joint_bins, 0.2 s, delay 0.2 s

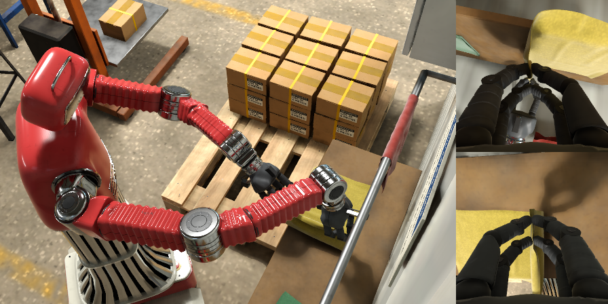R joints 111 39 -109 52 -86 78 -32, 718 -438 80, 21 -14 -97, -71 -71 -6, 0, tips 18 -7 148, 18 7 148, -18 8 148, -18 -6 147. L joints 78 -14 -66 66 -137 57 125, 608 -317 89, 47 -64 -61, 70 69 -19, 0, tips 19 4 147, 18 -8 147, -18 -5 147, -18 4 147. Torso joints 334. Camera 327 -979 1352, 11 58 -81, 96 -28 -8

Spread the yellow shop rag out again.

124 120 125 126 121 121 138 0 128 128 128 128 128 128 128 128 128 128 128 128 122 131 134 125 119 130 163 0 128 128 128 128 128 128 128 128 128 128 128 128 128
